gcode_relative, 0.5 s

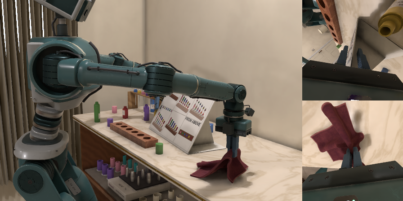R 610 -200 92, 1 0 -100, 70 -71 1, 6. L 435 447 106, -16 -73 -66, 83 26 -49, 27. Base. Camera 237 -1276 497, 9 98 -20, 100 -9 0

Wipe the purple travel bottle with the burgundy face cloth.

T1 G91 G1 X-32.9 Y-27.8 Z112.8 A19.8 B2.5 C-8.1 S6.6
T2 G91 G1 X-11.3 Y25.7 Z14.6 A2.3 B-0.8 C-0.2 S40.3
